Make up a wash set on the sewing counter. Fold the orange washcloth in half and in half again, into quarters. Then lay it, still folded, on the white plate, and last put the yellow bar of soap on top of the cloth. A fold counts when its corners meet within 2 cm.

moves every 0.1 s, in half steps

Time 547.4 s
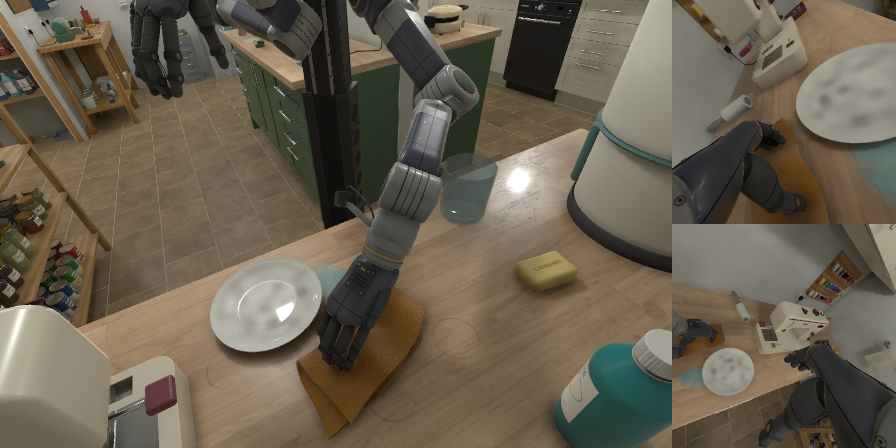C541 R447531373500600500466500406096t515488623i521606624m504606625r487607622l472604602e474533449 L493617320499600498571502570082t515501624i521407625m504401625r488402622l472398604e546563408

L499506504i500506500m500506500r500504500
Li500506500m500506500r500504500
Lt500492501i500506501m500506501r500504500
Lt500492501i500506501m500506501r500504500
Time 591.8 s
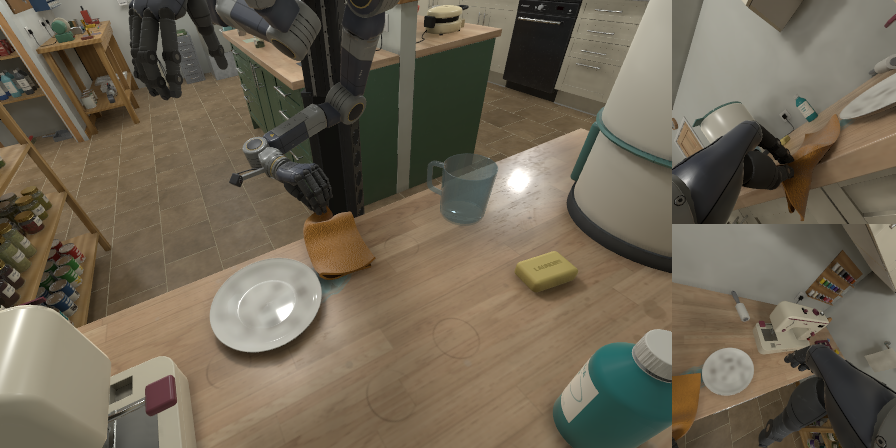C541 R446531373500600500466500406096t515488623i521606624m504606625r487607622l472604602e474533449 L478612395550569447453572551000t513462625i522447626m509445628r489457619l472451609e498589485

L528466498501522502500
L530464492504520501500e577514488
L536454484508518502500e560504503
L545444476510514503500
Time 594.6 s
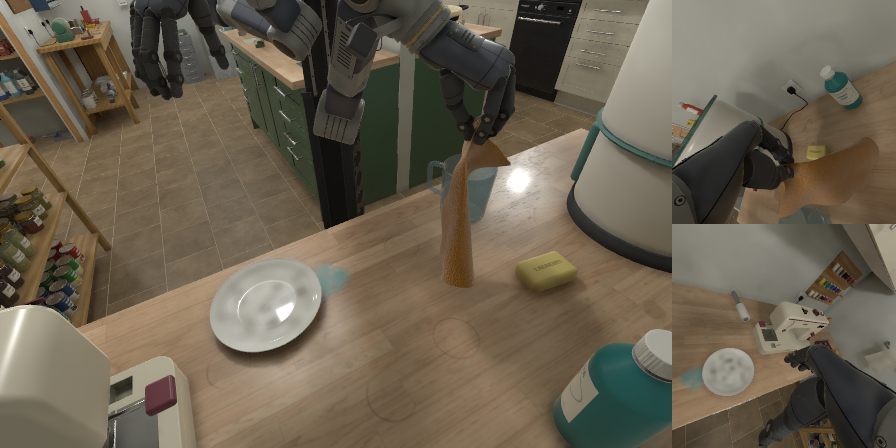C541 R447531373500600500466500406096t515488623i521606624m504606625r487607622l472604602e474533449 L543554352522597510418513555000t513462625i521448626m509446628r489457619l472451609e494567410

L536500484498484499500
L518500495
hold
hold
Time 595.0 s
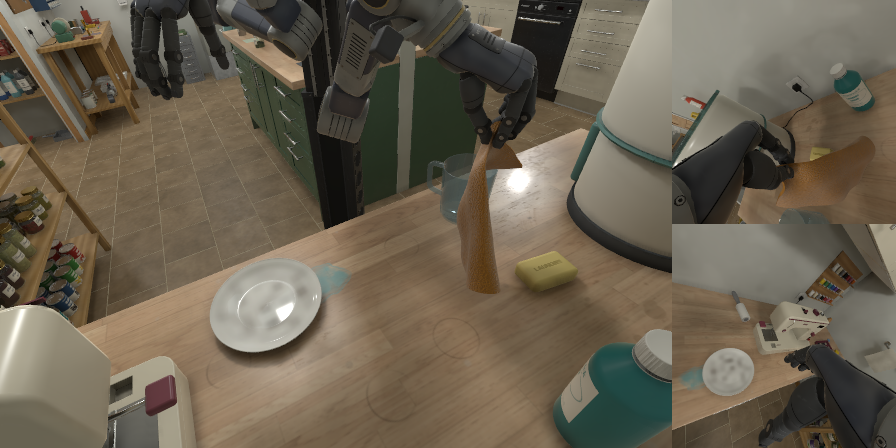C541 R447531373500600500466500406096t515488623i521606624m504606625r487607622l472604602e474533449 L546555350522597511415514551000t513462625i521448626m509446628r489457619l472451609e496565408

hold
hold
hold
hold
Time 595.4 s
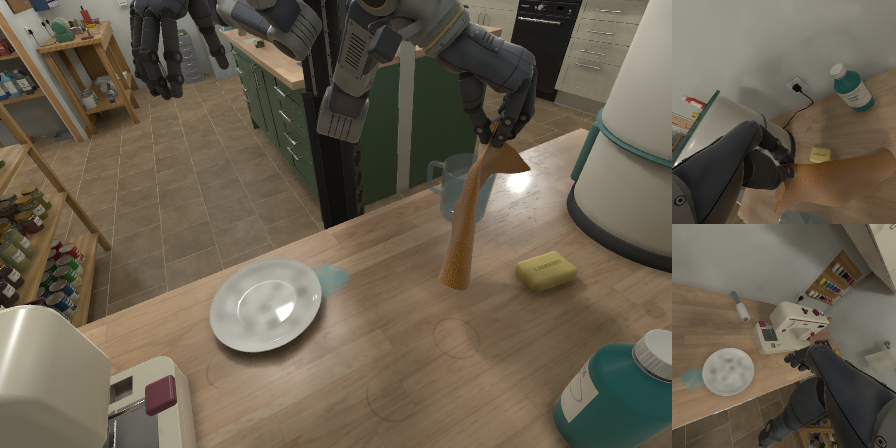C541 R447531373500600500466500406096t515488623i521606624m504606625r487607622l472604602e474533449 L546554350522597511415514551000t513462625i521448626m509446628r489457619l472451609e496565408

L497496503
hold
hold
hold
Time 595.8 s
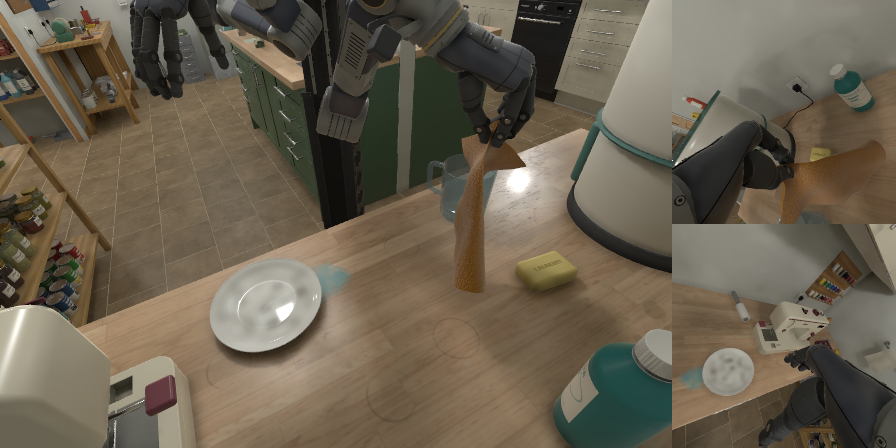C541 R447531373500600500466500406096t515488623i521606624m504606625r487607622l472604602e474533449 L546554350522597510415514551000t513462625i521448626m509446628r489457619l472451609e496565408

hold
hold
hold
hold
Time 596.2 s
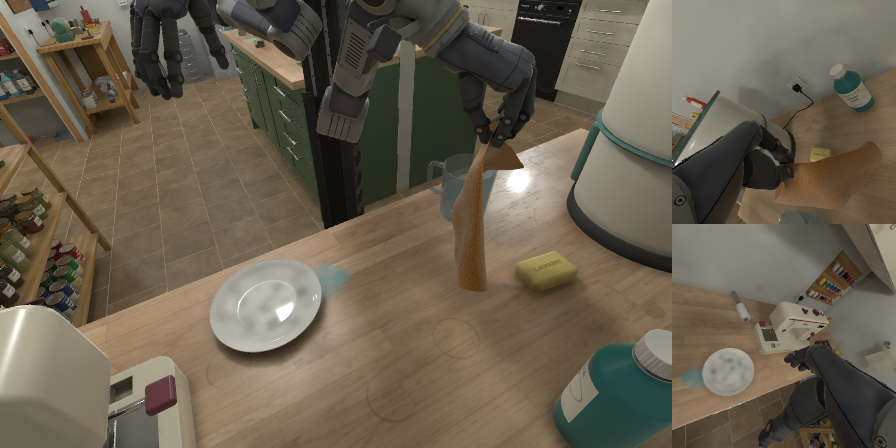C541 R447531373500600500466500406096t515488623i521606624m504606625r487607622l472604602e474533449 L546554350522597511415514551000t513462625i521448626m509446628r489457619l472451609e496565408

L499498504
hold
hold
hold
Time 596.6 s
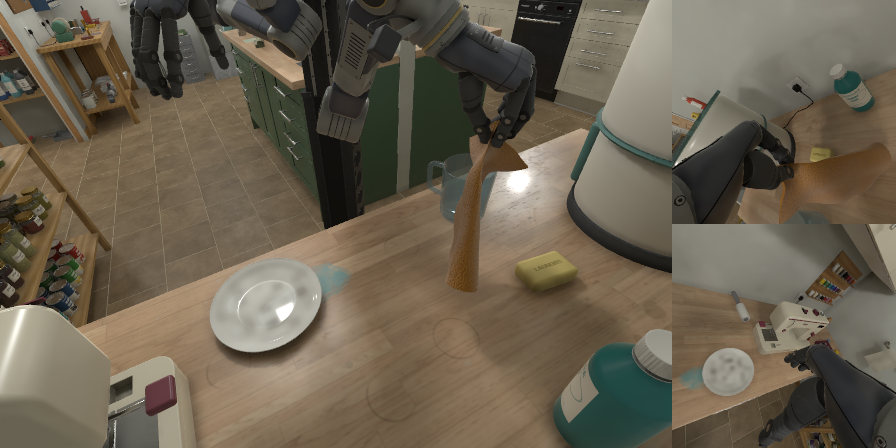C541 R447531373500600500466500406096t515488623i521606624m504606625r487607622l472604602e474533449 L546554350522597510415514551000t513462625i521448626m509446628r489457619l472451609e496565408

hold
hold
hold
hold
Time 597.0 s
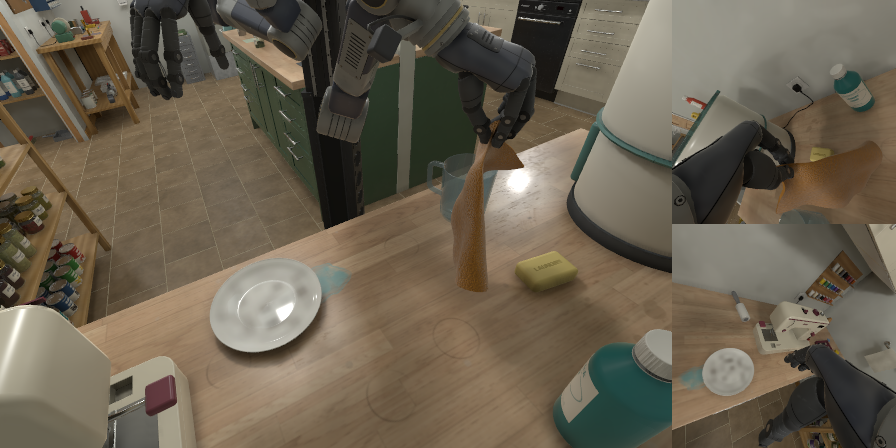C541 R447531373500600500466500406096t515488623i521606624m504606625r487607622l472604602e474533449 L546554350522597511415514551000t513462625i521448626m509446628r489457619l472451609e496565408

hold
hold
hold
hold
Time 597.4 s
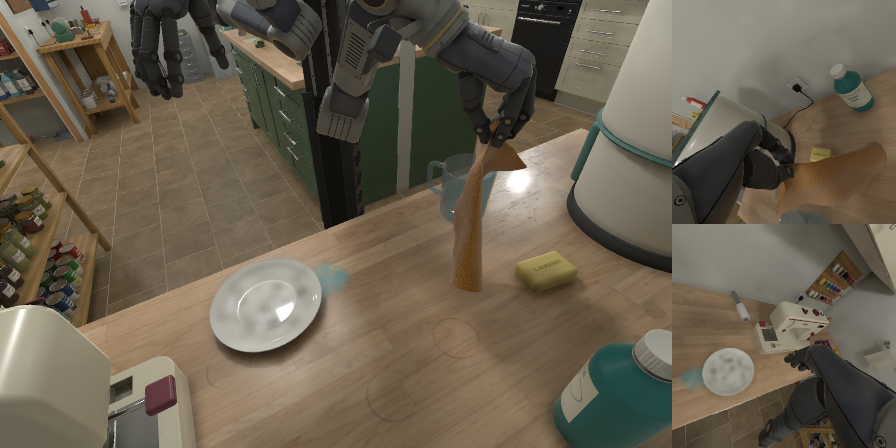C541 R447531373500600500466500406096t515488623i521606624m504606625r487607622l472604602e474533449 L546554350522597511415514551000t513462625i521448626m509446628r489457619l472451609e496565408

hold
hold
hold
hold
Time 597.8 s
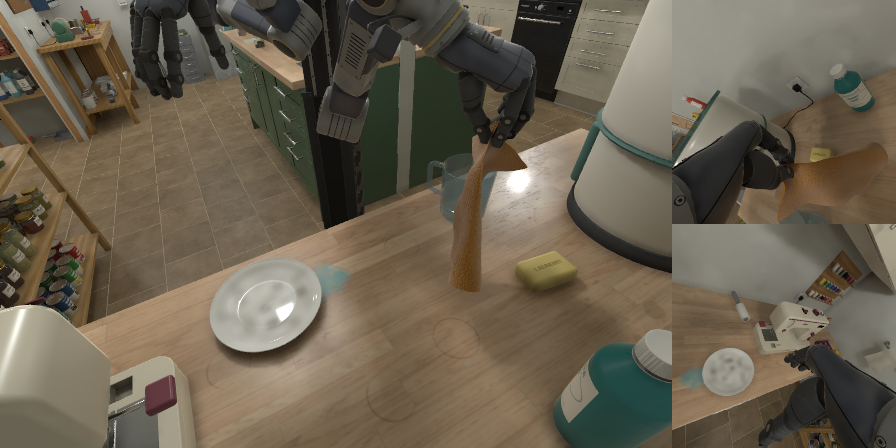C541 R447531373500600500466500406096t515488623i521606624m504606625r487607622l472604602e474533449 L546554350522597511415514551000t513462625i521448626m509446628r489457619l472451609e496565408

hold
hold
hold
hold
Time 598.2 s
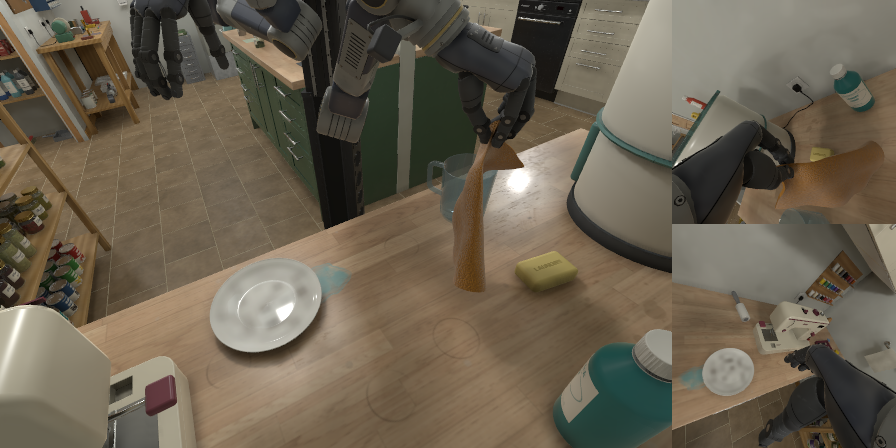C541 R447531373500600500466500406096t515488623i521606624m504606625r487607622l472604602e474533449 L546554350522597511415514551000t513462625i521448626m509446628r489457619l472451609e496565408

hold
hold
hold
L486516511499500496500
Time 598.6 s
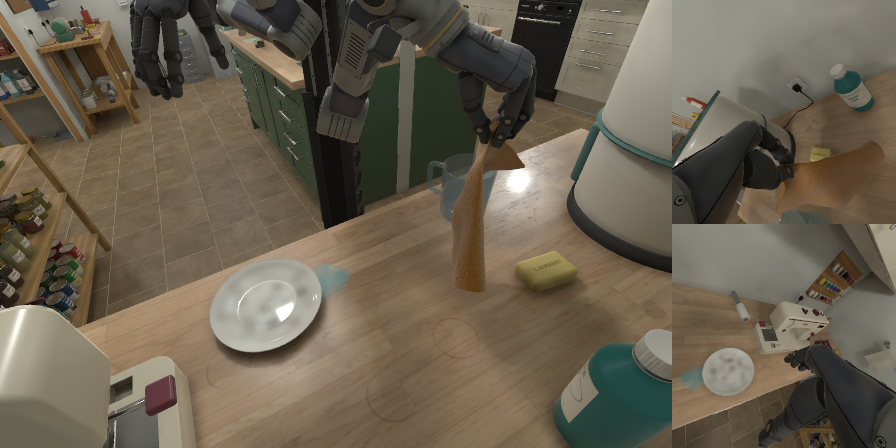C541 R447531373500600500466500406096t515488623i521606624m504606625r487607622l472604602e474533449 L546555350523597510415514551000t513462625i521448626m509446628r489457619l472451609e496565408

L474536517496500493500
L464544523491500487500
L459542525488500484500
L453538530486500483500
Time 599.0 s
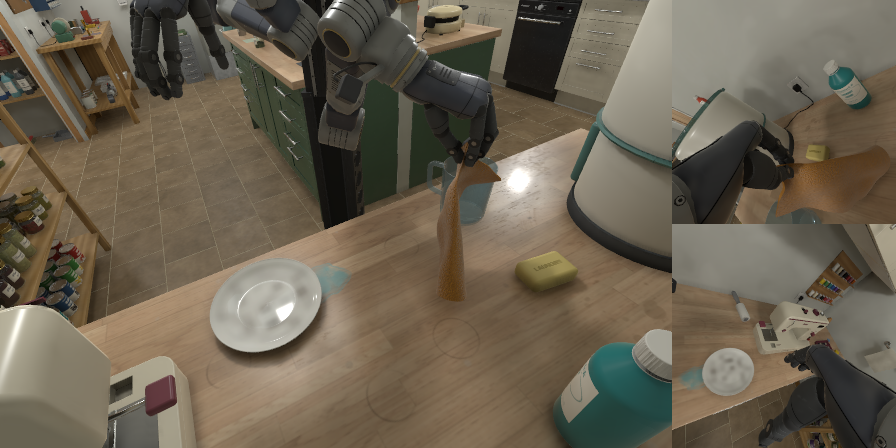C541 R447531373500600500466500406096t515488623i521606624m504606625r487607622l472604602e474533449 L538564355532595504417526550000t513462625i521448626m509446628r489457619l472451609e494576420

L450534533486502483500
L448534533486502485500
L451534531486502485500
L453534532488502486500
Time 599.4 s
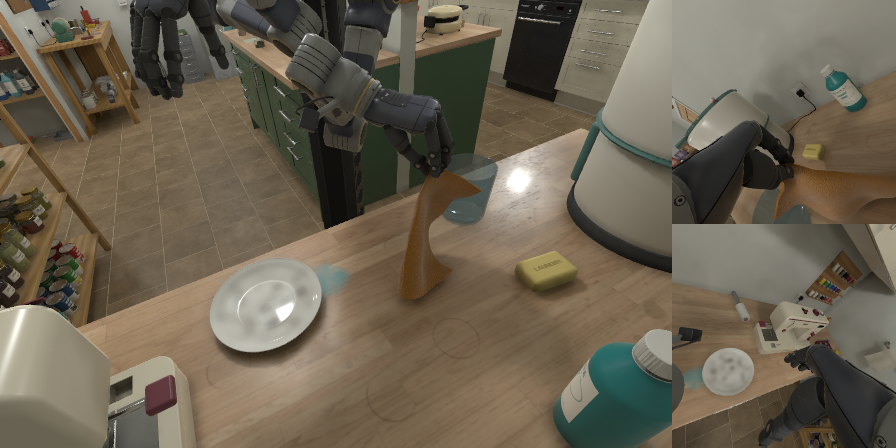C541 R447531373500600500466500406096t515488623i521606624m504606625r487607622l472604602e474533449 L528572361543590493422541548000t513462625i521448626m509446628r489457619l472451609e497586435

L453536532487502488500
L451536531489502488500
L453536532489502488500
L453536530489502488500
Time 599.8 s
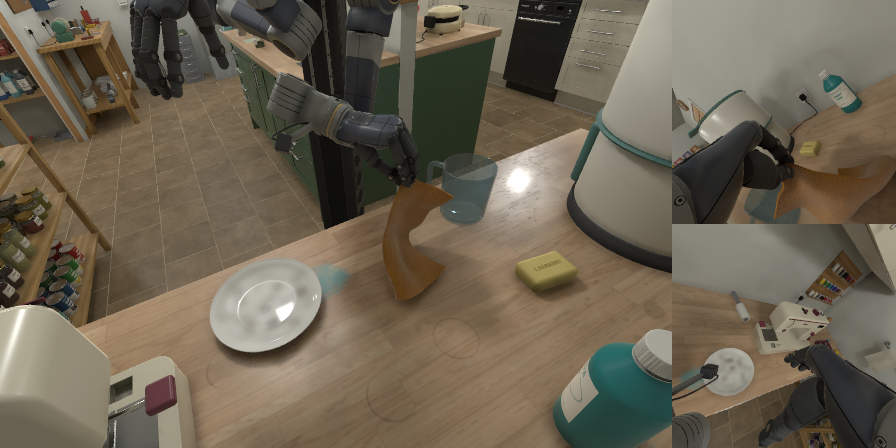C541 R447531373500600500466500406096t515488623i521606624m504606625r487607622l472604602e474533449 L518580367551584483428553545000t513462625i521448626m509446628r489457619l472451609e502591447

L453536530489502488500
L453536532488502490500
L453534532488502490500
L451534531491502489500
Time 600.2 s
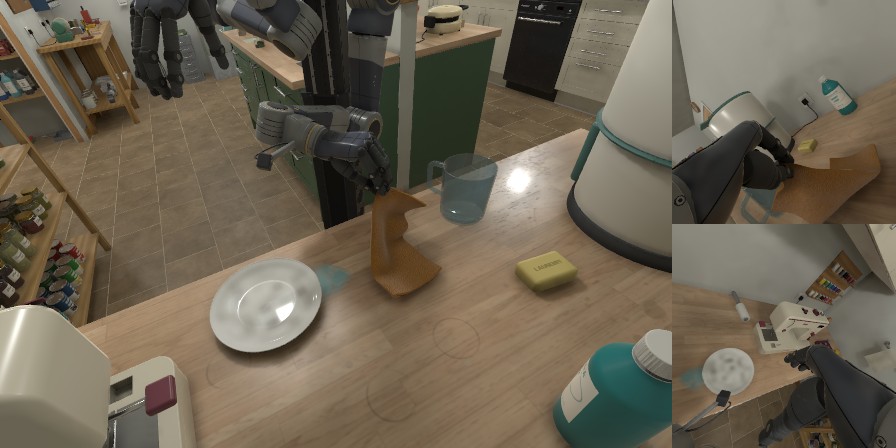C541 R447531373500600500466500406096t515488623i521606624m504606625r487607622l472604602e474533449 L508588373558578475433562541000t513462625i521448626m509445628r489457619l472451609e506593454

L451532531493502489500
L450530533492502491500
L450530533492502491500
L451530531492502491500
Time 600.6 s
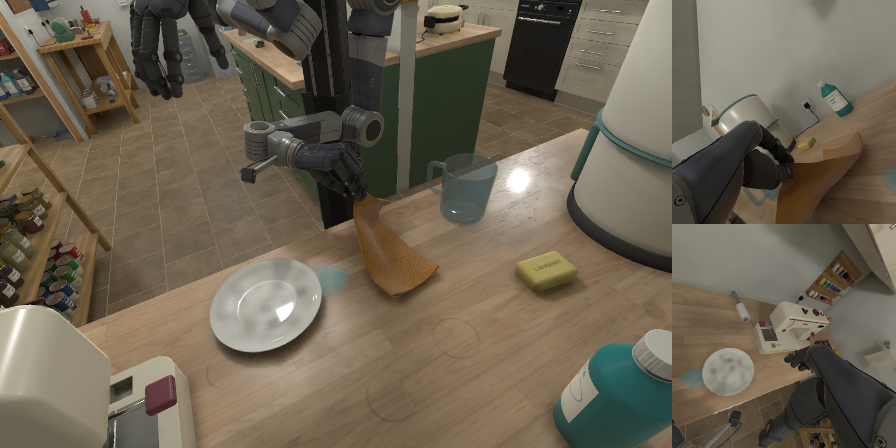C541 R447531373500600500466500406096t515488623i521606624m504606625r487607622l472604602e474533449 L498595380563572469439570538000t513462625i521448626m509445628r489457619l472451609e507594456

L453528530492502491500e485500508
L461524526493502494500e478498516
L469518520495502496500e478496518
L482510511e486498512
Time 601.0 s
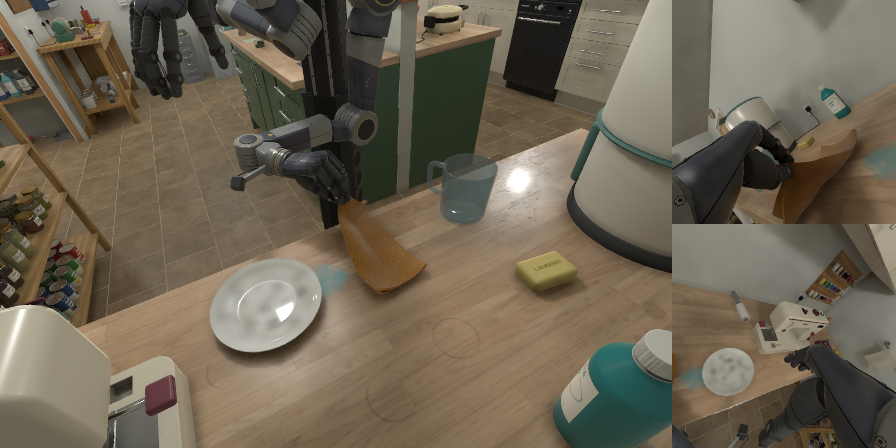C541 R447531373500600500466500406096t515488623i521606624m504606625r487607622l472604602e474533449 L490599384565567465443574535000t513462625i521448626m509445628r489457619l472451609e504593459

L494502507
hold
hold
hold
hold
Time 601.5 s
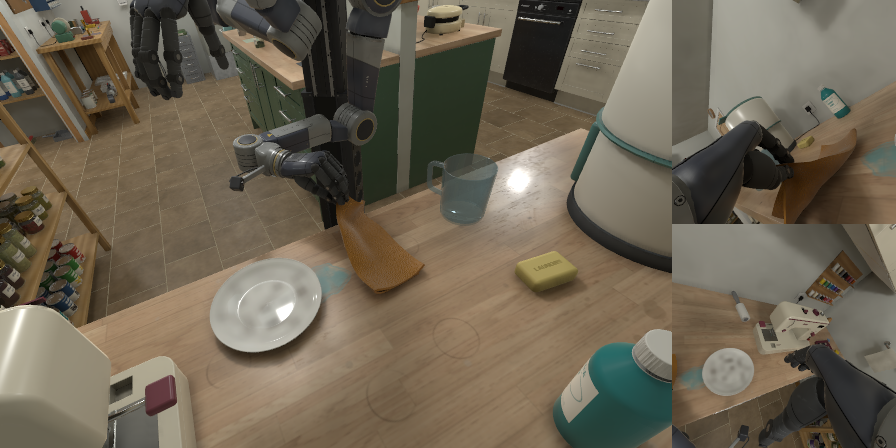C541 R447531373500600500466500406096t515488623i521606624m504606625r487607622l472604602e474533449 L490600384565567465442574535000t513462625i521448626m509445628r489457619l472451609e503593459

L489510507
L480524511498502499500e484496510
L475528513496502499500e479494515
L475530515e478494512
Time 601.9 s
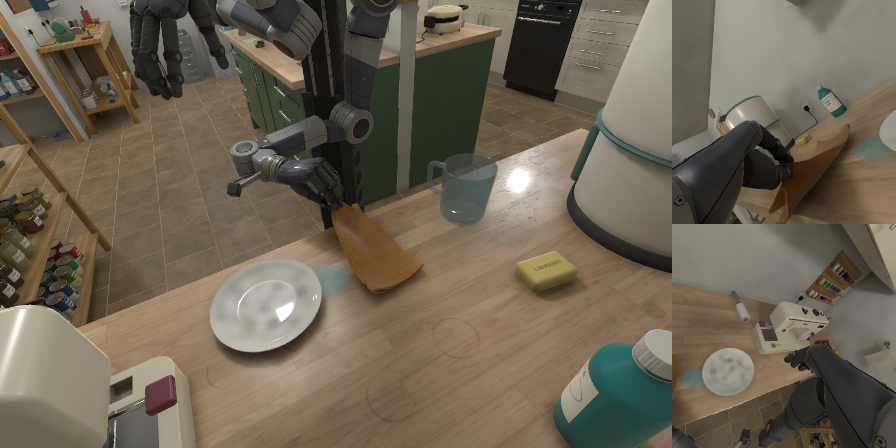C541 R447531373500600500466500406096t515488623i521606624m504606625r487607622l472604602e474533449 L486605386565567463443575534000t513462625i521448626m509445628r489457619l472451609e501593461

L476530516498500501500e476494510
L476530516e476494510
L476532516e474494509
L478532516500498500500e475492507
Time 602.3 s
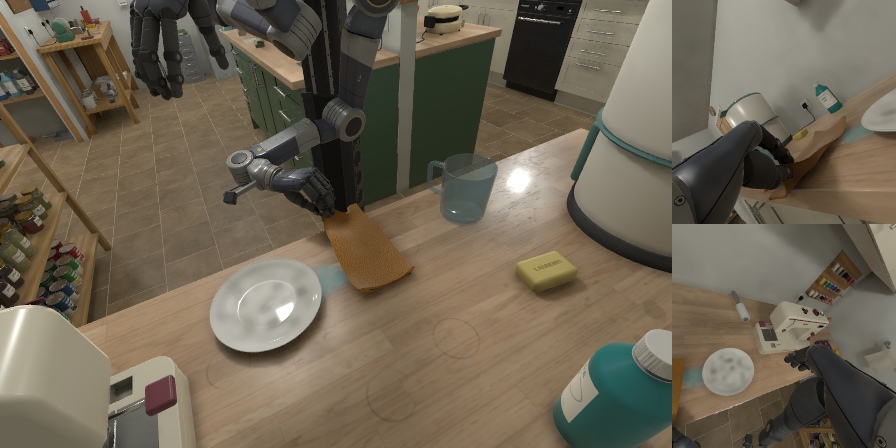C541 R447531373500600500466500406096t515488623i521606624m504606625r487607622l472604602e474533449 L481612389565566463443575534000t513462625i521448626m509445628r489457619l472451609e496591464

L481528515e475492505
L484524512e478492504
L491514508
L496504505
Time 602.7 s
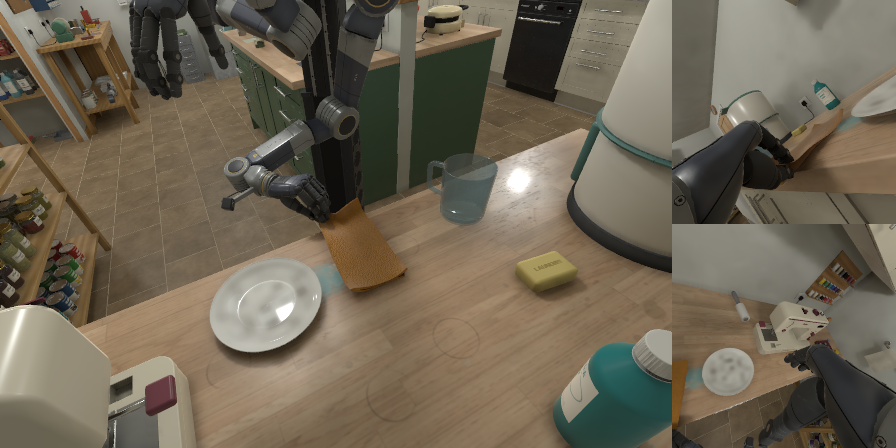C541 R447531373500600500466500406096t515488623i521606624m504606625r487607622l472604602e474533449 L478616391565566463443575533001t513462625i521448626m509445628r489457619l472451609e492590465

hold
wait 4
L502500501
hold
hold
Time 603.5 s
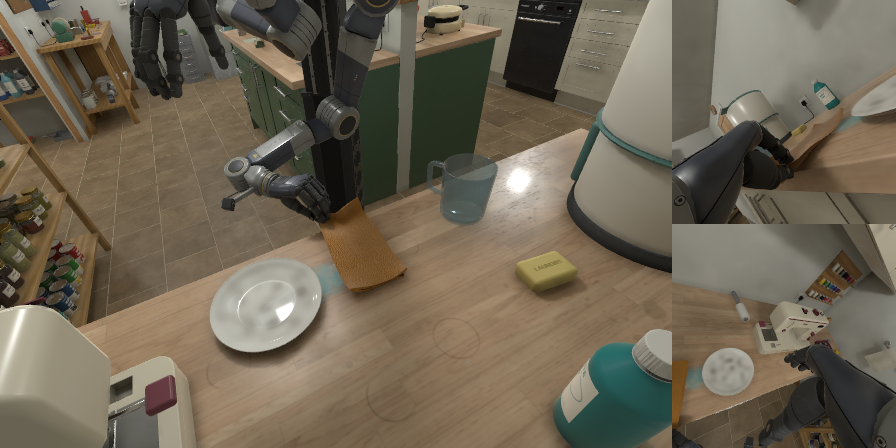C541 R447531373500600500466500406096t515488623i521606624m504606625r487607622l472604602e474533449 L479616391565566464442575533001t513462625i521448626m509445628r489457619l472451609e492590465

hold
Lt508456475
Lt506466484i498515493m496512493r499494501l499496501
Lt503492496i499497499m496497497r498486502l499488501
Lt503512499i500484500m497486498r499476502l499480501
Lt504517499i501482500m499485498r499473502l501480500
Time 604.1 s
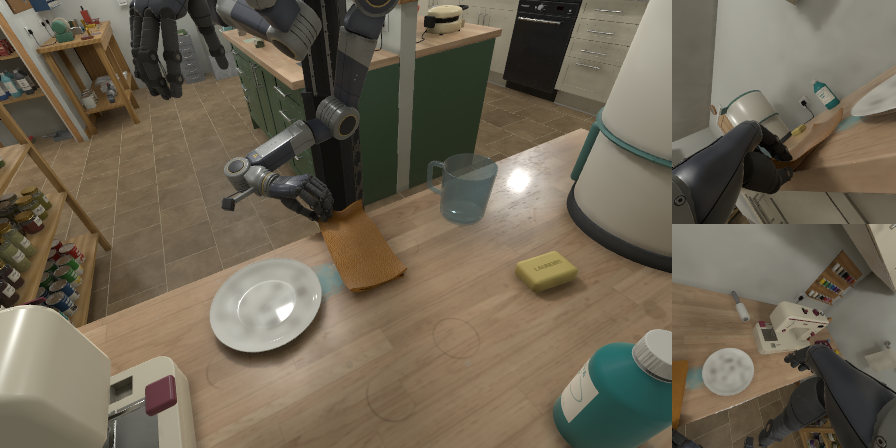C541 R447531373500600500466500406096t515488623i521606624m504606625r487607622l472604602e474533449 L479616391565567464442575533013t514465624i520439626m505434627r488442620l471436611e492590465

Lt504520500i501482499m499488498r500477501l501488499
Li500492500m499493498r501484500l502494499
Lt500503500i500499500r501491500
Lt499498500
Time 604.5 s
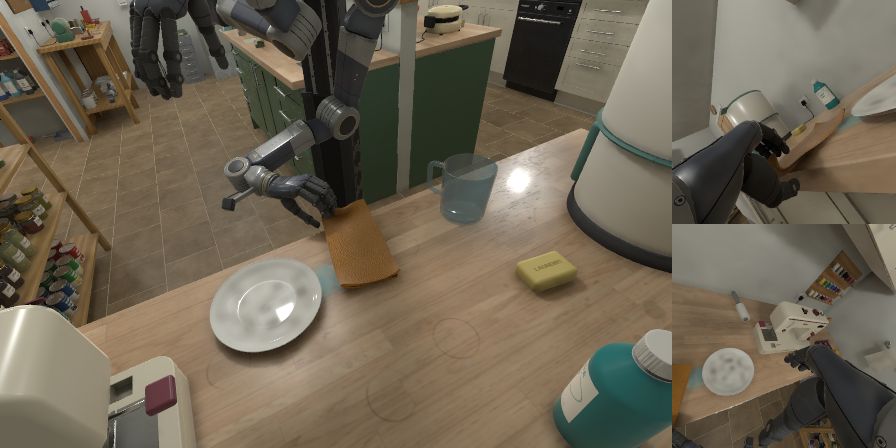C541 R447531373500600500466500406096t515488623i521606624m504606625r487607622l472604602e474533449 L479616391565567464442575533040t516480624i521428626m504423625r488424621l473427610e492590465

Lm499503499
L499498504m499504499r500499501
L492498514499500502500m499506499e493498508
L483498528501502504500m499507499r500500501e491496522
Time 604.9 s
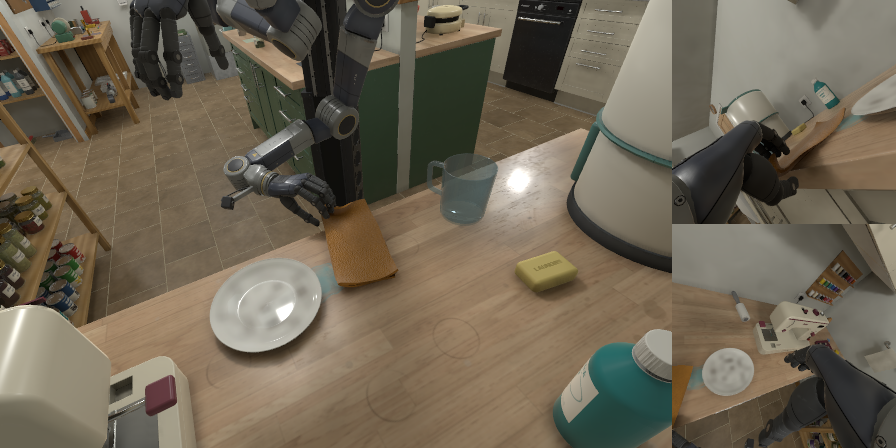C541 R447531373500600500466500406096t515488623i521606624m504606625r487607622l472604602e474533449 L477616393564567464442574534036t515478624i521429626m504424625r488425621l473427610e491590465

L478490539502510507500m500507499r500500501e505500531
L479480542505516510500m500506499r500500501e524506532
L492466533507522511500m500506499
L506452523509526511500
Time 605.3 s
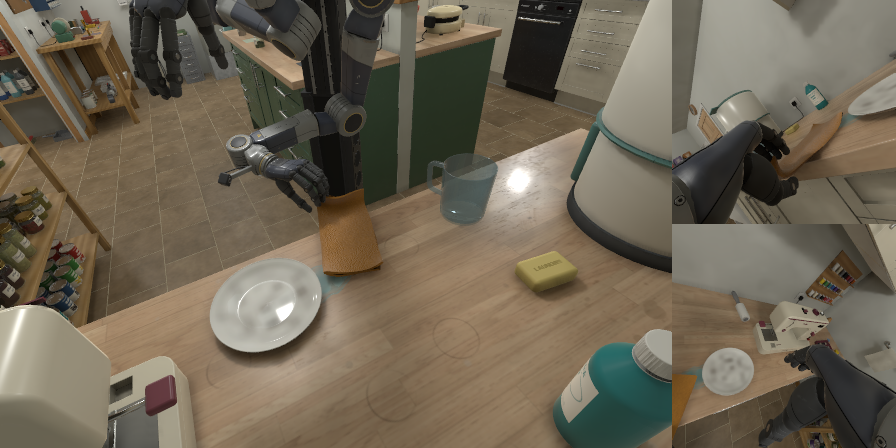C541 R446531373500600500466500406096t515488623i521606624m504606625r487607622l472604602e474533449 L474611400554573458442568545034t515478624i521429626m504428625r488428621l473427610e497591471

L510448516509528511500r500498501
L511450514509528511500
L505468510505518506500
L501488504m500503500
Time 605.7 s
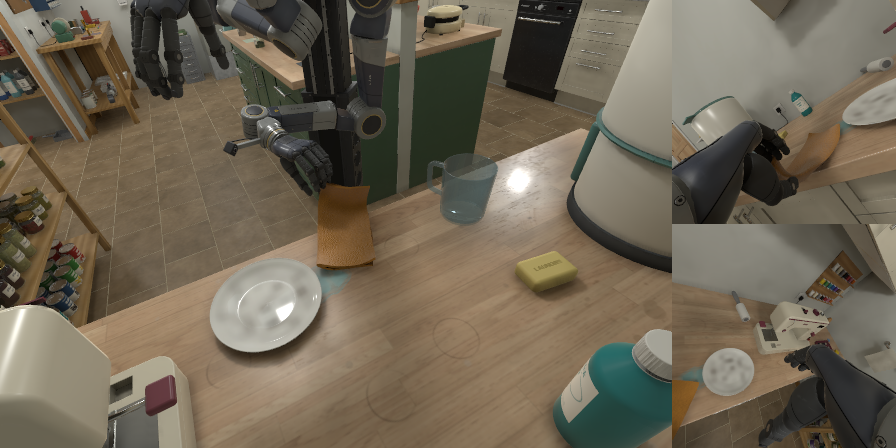C541 R447531373500600500466500406096t515488623i521606624m504606625r487607622l472604602e474533449 L476603402541579455446561558033t515478624i521429626m504429625r487428622l473427610e511594470

Lr500498500
L499498502500500500500
hold
Lm500501500
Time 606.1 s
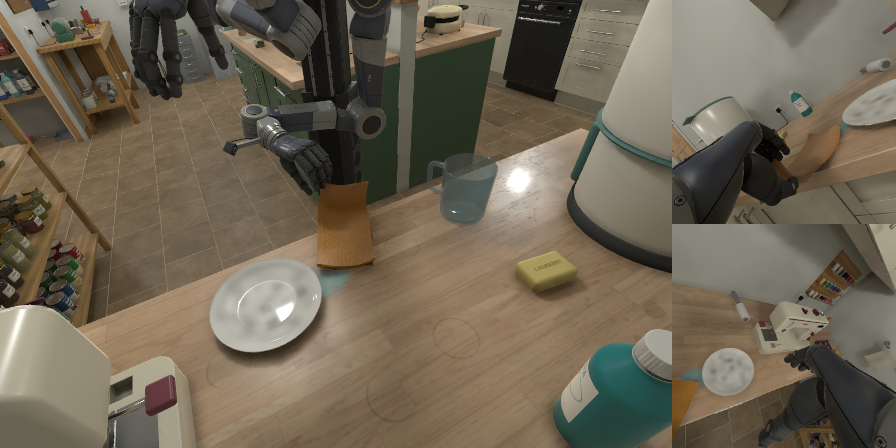C541 R447531373500600500466500406096t515488623i521606624m504606625r487607622l472604602e474533449 L475603402541579455446561558033t515478624i521429626m504431625r487427622l473427610e511594470

Lr500499500
L499500504
Lm499500500
hold
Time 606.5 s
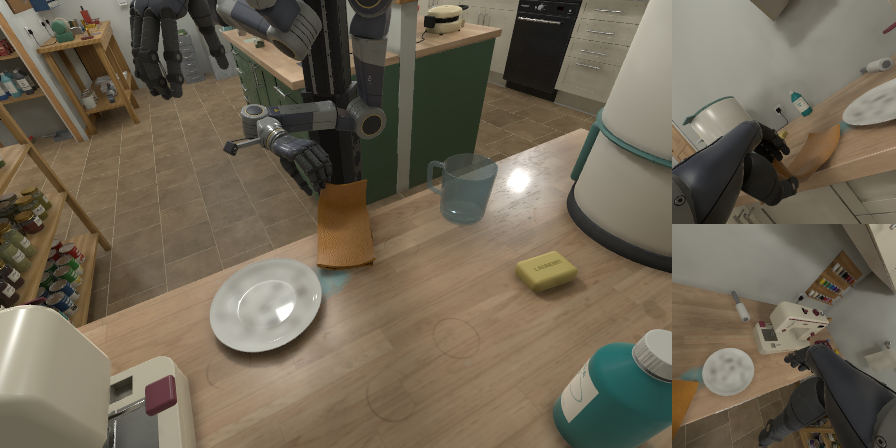C541 R447531373500600500466500406096t515488623i521606624m504606625r487607622l472604602e474533449 L475603402542579455446562558033t515478624i521429626m504430625r487427622l473427610e511594470

Lm500499500
Lr501500500
Lm500499500
Lm500499500r500501500
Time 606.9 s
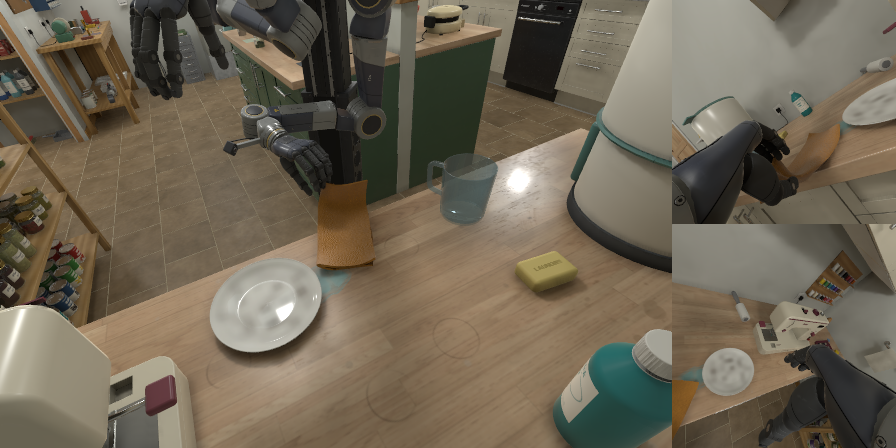C541 R447531373500600500466500406096t515488623i521606624m504606625r487607622l472604602e474533449 L475603402542579455446562558033t515478624i521429626m504430625r488427622l473427610e511594470

hold
Lm500498500
hold
Lr501502499
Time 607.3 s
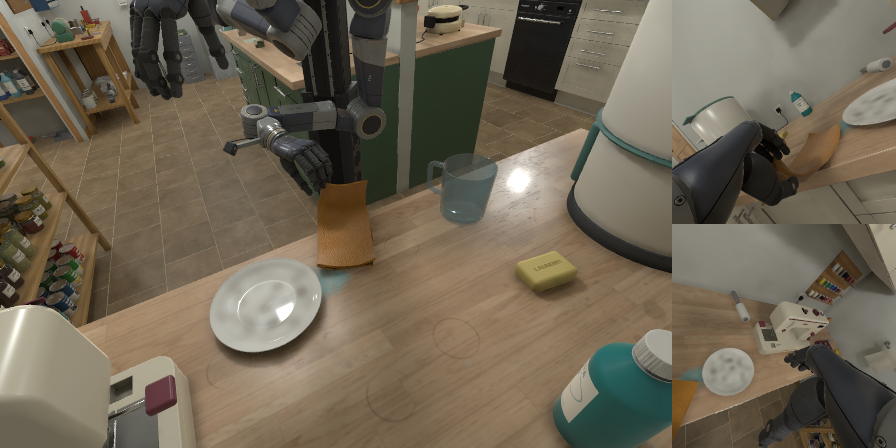C541 R447531373500600500466500406096t515488623i521606624m504606625r487607622l472604602e474533449 L475603402542579455446562558034t515478624i521429626m504429625r487427622l473427610e511594470

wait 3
Lm499499500
Lr500501500
L501498498
L504496487505502504500
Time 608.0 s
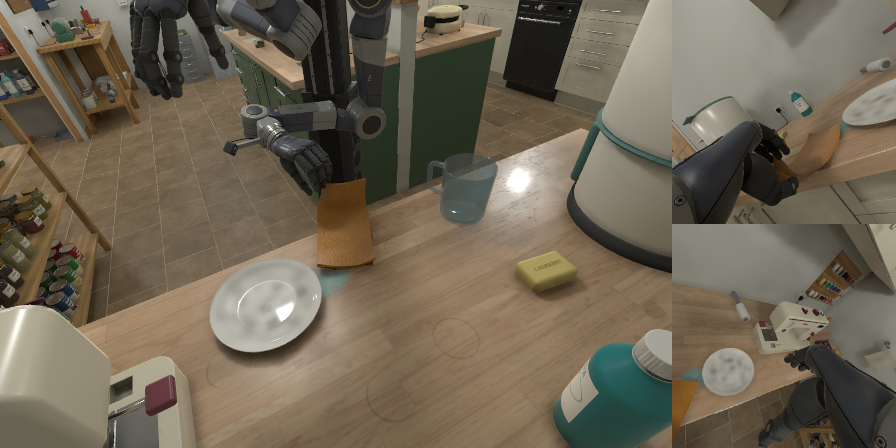C541 R447531373500600500466500406096t515488623i521606624m504606625r487607622l472604602e474533449 L475603402542579455446562558034t515478624i521429626m504429625r487428621l473427610e511594470

L507494477512504510500m500499501
L509496469513504512500
L510496467515504513500
L508496467515506513500
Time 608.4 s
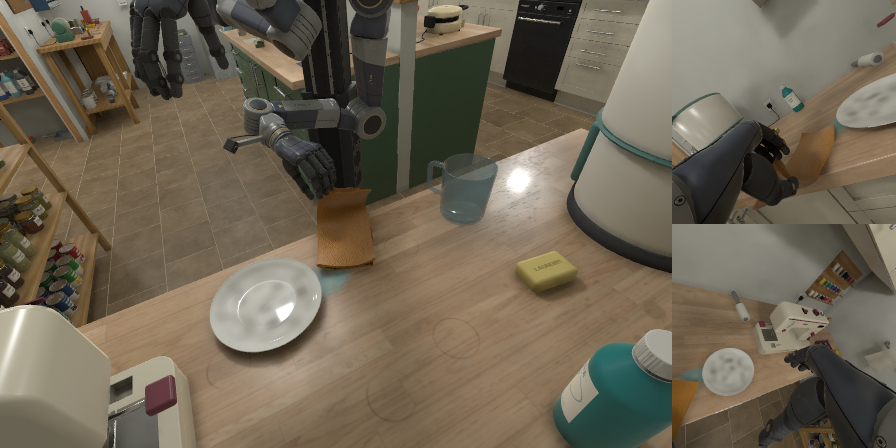C541 R447531373500600500466500406096t515488623i521606624m504606625r487607622l472604602e474533449 L477602395534586462443551565034t515478624i521429626m504428626r487428621l473427610e510594469

L507496469515506513500r501501500
L507496469516506515500
L508498467516506515500m500499500
L507498469515504513500r500501500
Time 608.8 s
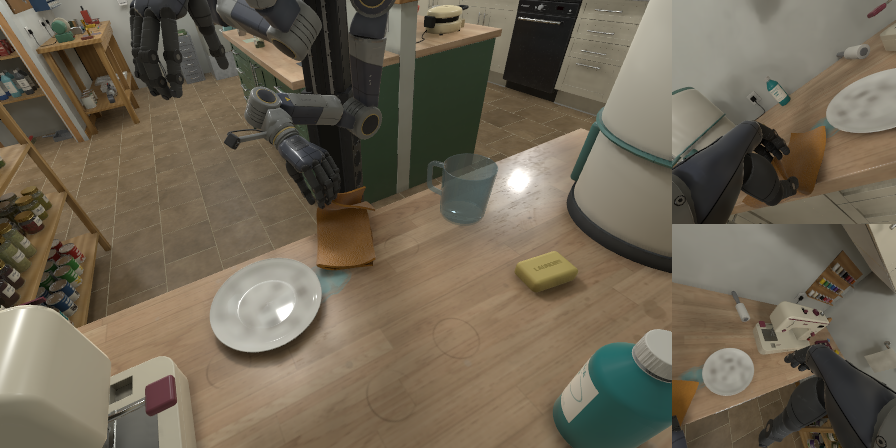C541 R447531373500600500466500406096t515488623i521606624m504606625r487607622l472604602e474533449 L478602388523593473442536573034t515478624i521429626m504428626r488428622l473427610e507594469

L506498475513504512500
L502498488
hold
hold
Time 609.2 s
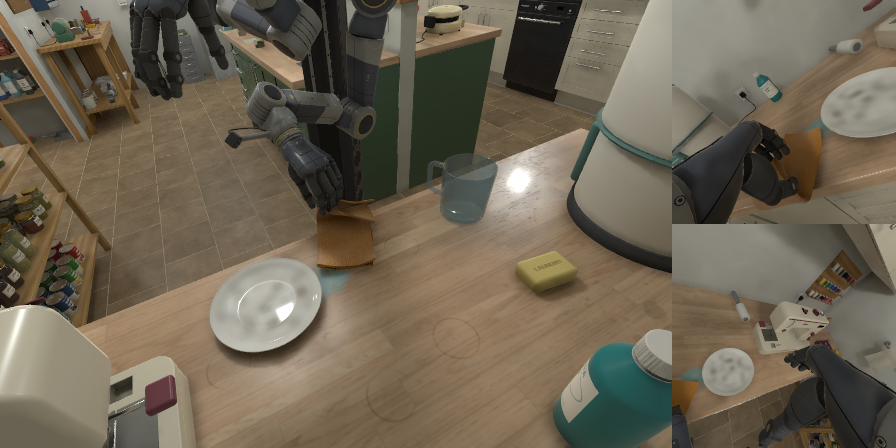C541 R447531373500600500466500406096t515488623i521606624m504606625r487607622l472604602e474533449 L479602384517596478441528576034t515478624i521429626m504428625r487428622l473427610e503593469

hold
hold
hold
hold
L502502486512502508500e470492502
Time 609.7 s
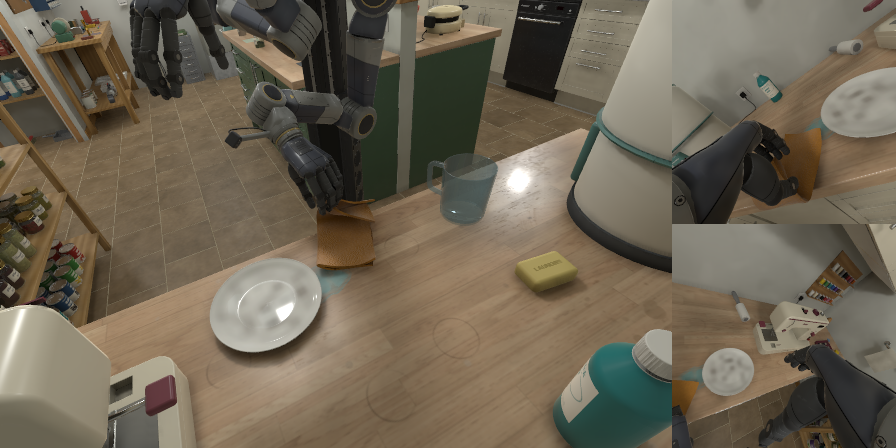C541 R447531373500600500466500406096t515488623i521606624m504606625r487607622l472604602e474533449 L479603384516596479441527576034t515478624i521429626m504428625r487428622l473427610e504593469

L505506470523504515500e445486496
L507508462526506518500m500500499
L507510462526506518500
L507510462523504520500
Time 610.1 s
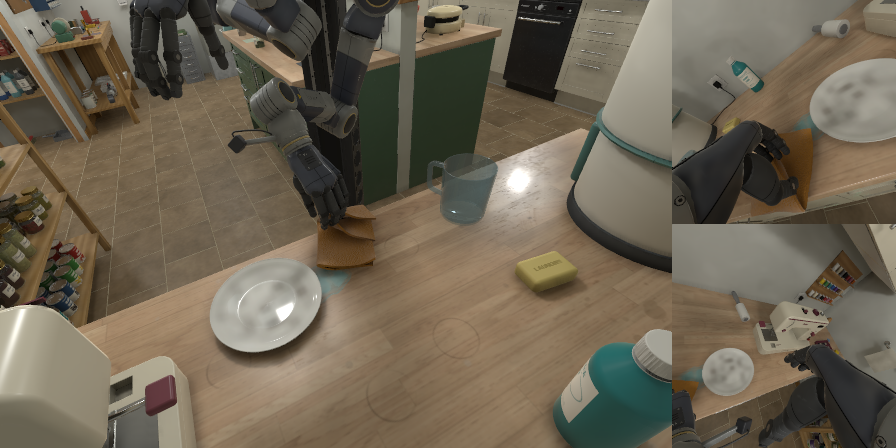C541 R447531373500600500466500406096t515488623i521606624m504606625r487607622l472604602e474533449 L480605376502600499442502582034t515478624i521429626m504428625r488429622l473427610e491590466

L507510462523504520500
L508512467522504517500
L506512473519504514500m500500501
L503506484510502507500
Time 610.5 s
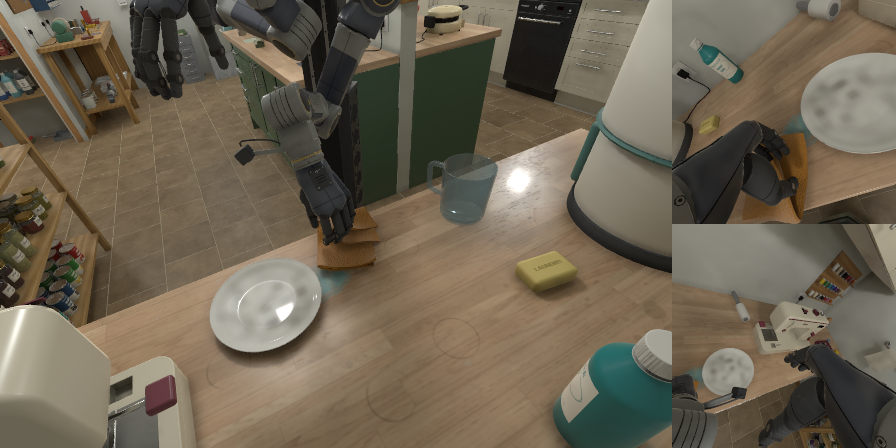C541 R447531373500600500466500406096t515488623i521606624m504606625r487607622l472604602e474533449 L481608370491598515445483582034t515478624i521429626m504428625r488429622l473427610e481584456

hold
Lm499500500
Lr500499500
hold
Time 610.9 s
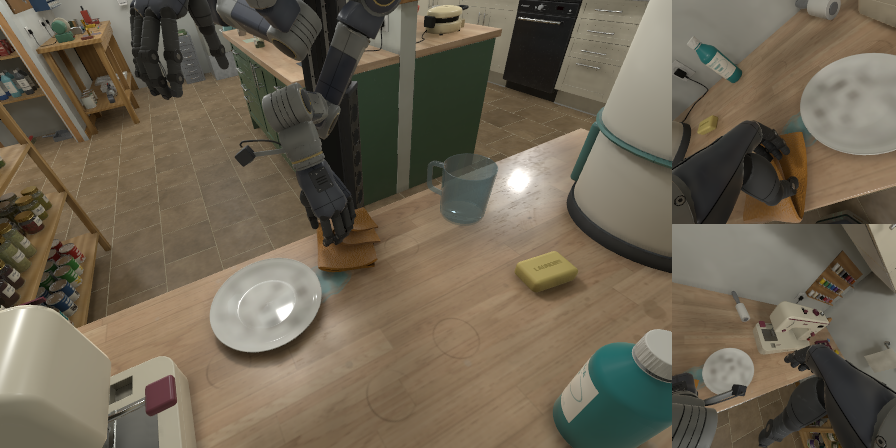C541 R447531373500600500466500406096t515488623i521606624m504606625r487607622l472604602e474533449 L481608369491598515445482582034t515478624i521429626m504428625r487429622l473427610e480584455

L499500502
Lt500501500i500498500m501500500
Lt500508502i501490502m501495501r500505498l500501499
Lt500520502i502477502m501484502r501519486l502514495
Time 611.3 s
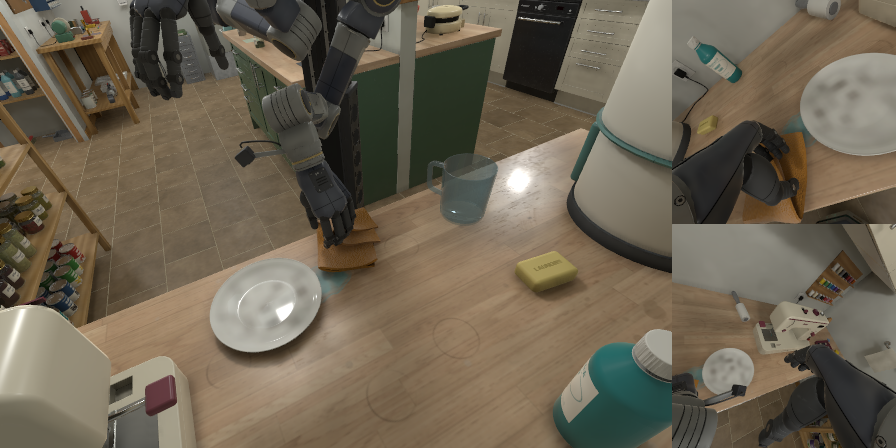C541 R447531373500600500466500406096t515488623i521606624m504606625r487607622l472604602e474533449 L481608369491598515445483582043t515482625i521423627m504426626r487431620l473428609e480584455

Lt500528500i502474500m501472501r502530467l506530481
Lt500526497i502477496m502471499r503526453l506531463
Lr501512461l503520460
Lt500508498i501493498r501502478l501505470
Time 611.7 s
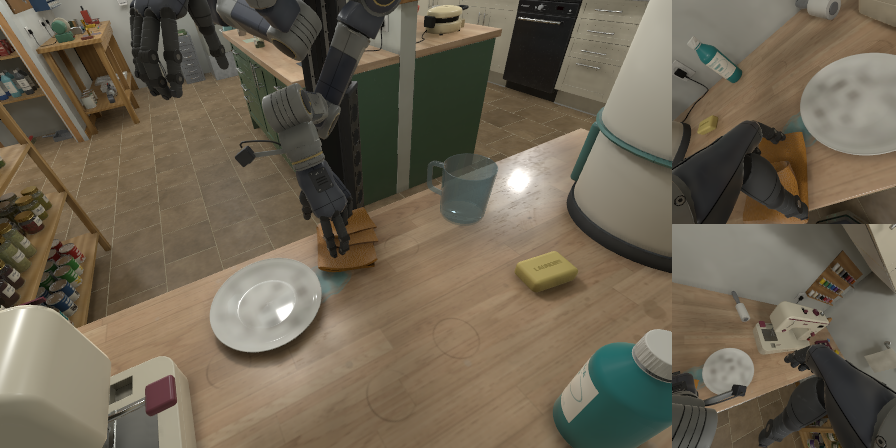C541 R447531373500600500466500406096t515488623i521606624m504606625r487607622l472604602e474533449 L481608369491598515445483582096t515510623i523399626m506395626r490461571l479462569e480584455

Ll500500486
Lr500499497l500500495
L502498501t500492502i500503501m500503500l501500498
L510494488507508504500t500488502i500512501m500512500
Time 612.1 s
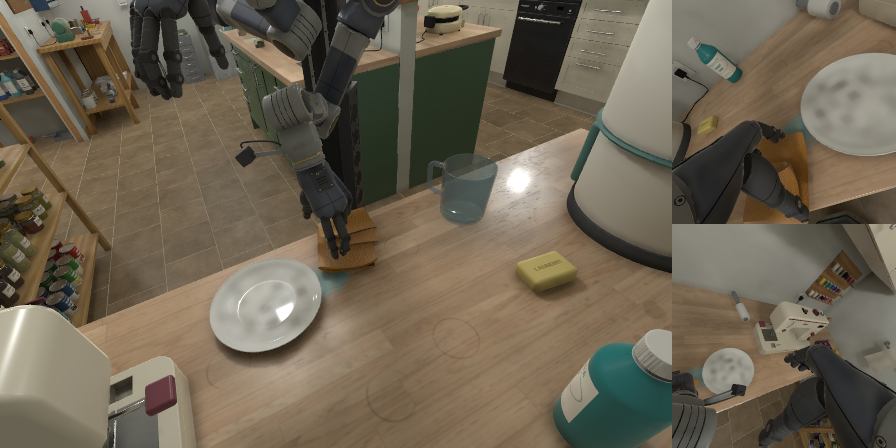C541 R447531373500600500466500406096t515488623i521606624m504606625r487607622l472604602e474533449 L481608369491598516446482582096t515509624i524397625m506395626r490460566l479461560e480584455

L520488475514516508500t500488501i500512501
L529486465516520509500t500489500i500510500m500511500
L532486462518522510500t500491499i500509499m500511499
L533488460520524510500t500489500i500510500m500512500
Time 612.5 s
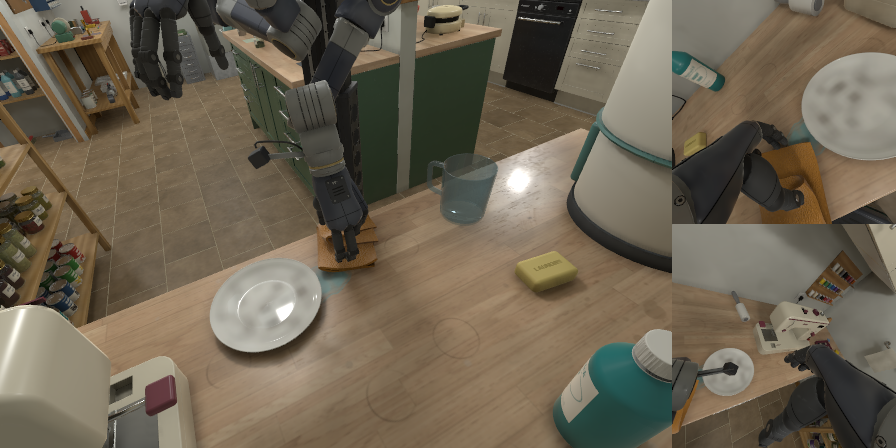C541 R447531373500600500466500406096t515488623i521606624m504606625r487607622l472604602e474533449 L487605361487594531461467586067t515494624i524412626m506411625r490459566l479461560e476578442

L531492459520524508500t500488500i500510500m500512500
L531498459521524506500t500488500i500512500m500512500
L531502459521522506500t500490500i500511500m500511500
L531506459523522507500t500494499i500504499m500504499r500500499
